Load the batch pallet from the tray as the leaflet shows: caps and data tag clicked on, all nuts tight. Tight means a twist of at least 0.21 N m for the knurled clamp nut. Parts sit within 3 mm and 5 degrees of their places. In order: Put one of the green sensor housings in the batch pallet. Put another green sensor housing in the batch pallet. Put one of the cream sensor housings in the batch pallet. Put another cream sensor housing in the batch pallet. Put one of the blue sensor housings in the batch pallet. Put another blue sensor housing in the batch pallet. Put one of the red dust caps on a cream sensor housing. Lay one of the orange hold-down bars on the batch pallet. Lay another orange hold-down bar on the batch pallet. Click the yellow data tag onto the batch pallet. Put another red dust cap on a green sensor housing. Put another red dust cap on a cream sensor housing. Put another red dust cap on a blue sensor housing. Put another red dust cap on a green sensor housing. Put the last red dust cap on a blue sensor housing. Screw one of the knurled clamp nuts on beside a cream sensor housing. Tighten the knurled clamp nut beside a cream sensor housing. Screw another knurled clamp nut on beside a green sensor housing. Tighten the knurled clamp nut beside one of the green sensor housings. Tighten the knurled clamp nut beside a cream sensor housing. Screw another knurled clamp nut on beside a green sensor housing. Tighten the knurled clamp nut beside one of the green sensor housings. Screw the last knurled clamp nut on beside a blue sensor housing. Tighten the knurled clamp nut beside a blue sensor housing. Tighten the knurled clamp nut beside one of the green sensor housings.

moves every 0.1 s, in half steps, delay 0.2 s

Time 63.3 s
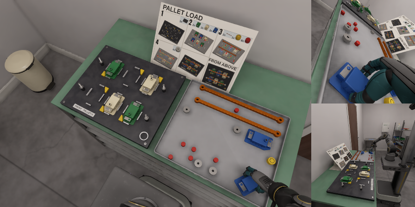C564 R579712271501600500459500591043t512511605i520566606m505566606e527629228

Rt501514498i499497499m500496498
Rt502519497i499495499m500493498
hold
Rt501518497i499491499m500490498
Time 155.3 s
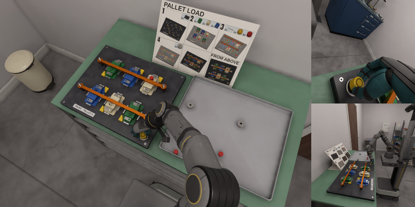C564 R474704318500600500400500497021t513522604i520556605m506556605e522617259

R505500504
R505502504501502502500
hold
R502508499
R502512499500500500500
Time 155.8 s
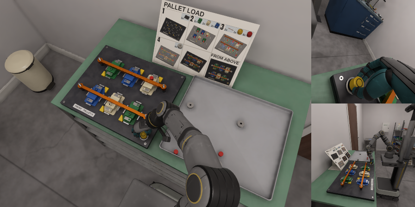C564 R475705318500600501400500498021t513522604i520556605m506556605e523617259

R502516499
R500514500
R500514500
R502514499
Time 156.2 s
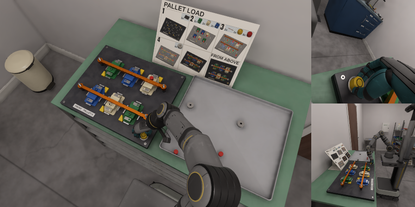C564 R475707318500600501400500498021t513522604i520556605m506556605e523618260

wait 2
R502504499
R502500499
R502498499
hold
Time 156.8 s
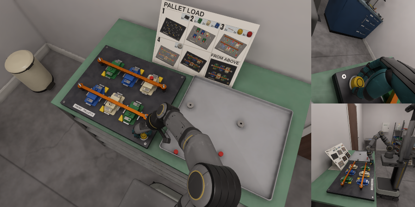C564 R475708318500600501400500498021t513522604i520556605m506556605e523619260

hold
Rt500509497m500496499
Rt500507498i499496499m500497500
R501496502t500505499i500497499m500498500
R503492501t500504499
Ri500498499
Rt500503499m500498499
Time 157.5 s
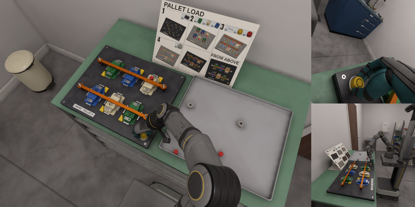C564 R475707318500600501400500498022t513521604i520556605m506556606e523618260

hold
Rt500502500i499498500
hold
Rm500498499
Rt500501500i500499500m500499500
R503494501t500500499i500500499m500501500
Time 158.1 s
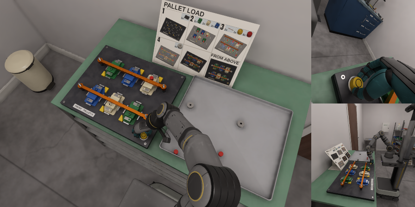C564 R475707318500600501400500498023t513521604i520557606m506557606e523618260

R504478500t500499500i500501500m500502500
R513464499500502500500t500498500i500502500m500502500
R547458496500508500500t500495500i500505500m500506500
R588466494500514500500t500498500i500502500m500503500
R625480492500520500500i500501500m500501499
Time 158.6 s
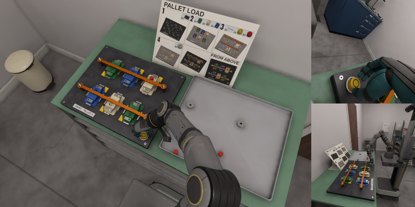C564 R477702318500600501400500499028t513519604i520559605m506560606e523616257

R644494492500522500500
R652506490500524500500
R652514490500524500500
R634520491498520501500
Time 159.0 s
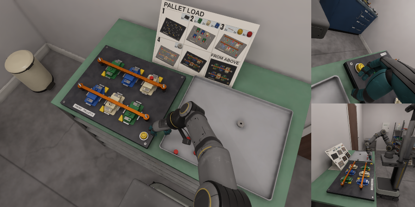C564 R500700317500600501401500512030t513518604i520561605m506561605e527614249

R610524495499518498500
R573526496499512498500
R543524497
R518516498
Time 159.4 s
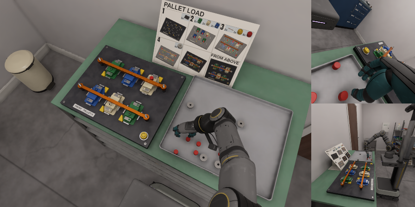C564 R521704315500600501403500523030t513518604i520561605m506561605e533618246

R507508500
hold
hold
hold
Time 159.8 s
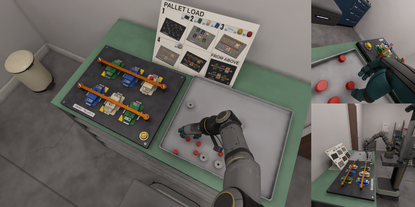C564 R523706315500600501403500524030t513518604i520561605m506561605e535619247

hold
R499514498
R498530497
R498540497
R499536498t500502500i500497500m500497500
R500526500t500508500i500492500m500492500
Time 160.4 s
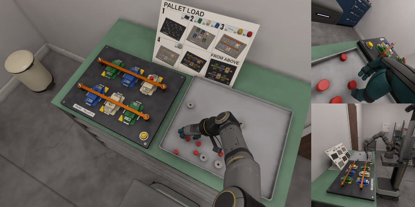C564 R523710315500600501403500524030t513518604i520561605m506561605e536621247

R500516500500502500500t500511500i500488500m500488500
R500508500t500501500i500499500m500499500
Rt500505499i499497499m500498499
Rt501510497i499496498m499497498
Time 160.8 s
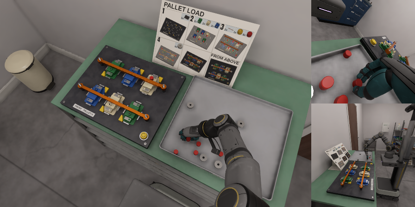C564 R522713315500600501403500525015t513525604i520552606m506553605e537622248

Rt501514496i499493498m499493498
hold
Rt501511497m500494498
Ri499494498
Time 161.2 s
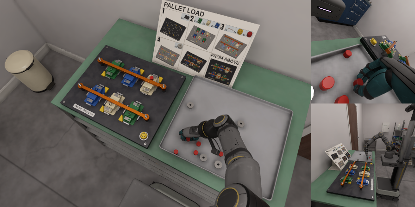C564 R522714315500600501403500525012t513528604i520552605m505552605e537622248

hold
R500494500
R500490500
R500480500
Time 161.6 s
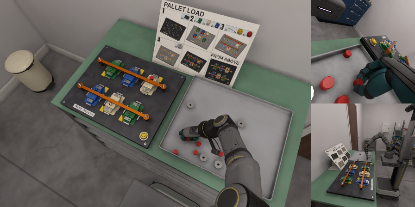C564 R522713315500600501403500525012t513527604i520552605m505552605e537622248

R500470500
R500464500
R500466500
R500476500
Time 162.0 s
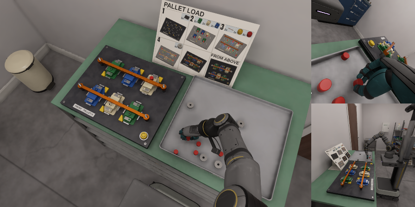C564 R522709315500600501403500525012t513527604i520552605m505552605e536620247

hold
hold
hold
R495482503
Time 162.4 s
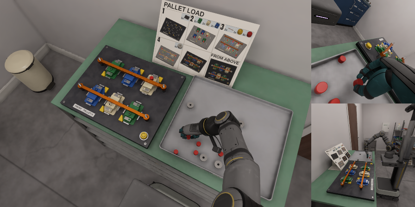C564 R522706315500600501403500525012t513527604i520552605m505552605e534619246

R482464509
R450446522
R416444536500502500500
R388448547500504500500
R373458554
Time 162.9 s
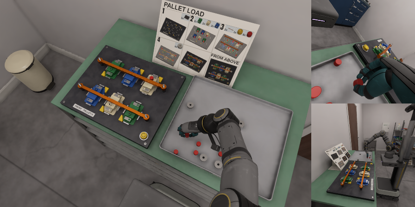C564 R517700317500600501403500525012t513527604i520552605m505552605e530615246

R369466554499504503500
R368470557501504502500
R368476557501506502500
R368480557
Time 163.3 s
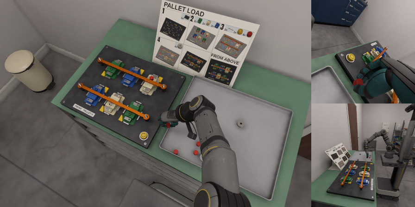C564 R496693326500600500404500527012t513527604i520552605m505552605e523614252

R367492555501504502500
R373506554501504502500
R394528545
R424544534t500511496
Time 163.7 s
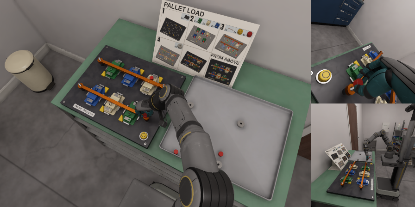C564 R473690336500600500404500530012t513527604i520552605m505552605e516616262

R458546519502502499500
R482538509
hold
hold
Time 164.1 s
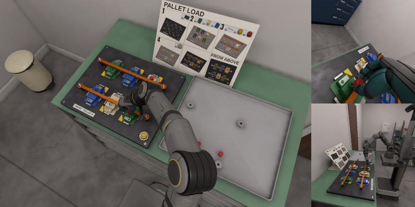C564 R460697342500600500405500531012t512528604i520552605m505552605e513621270

hold
R503500501
hold
R502500499
R501500497
R501502494
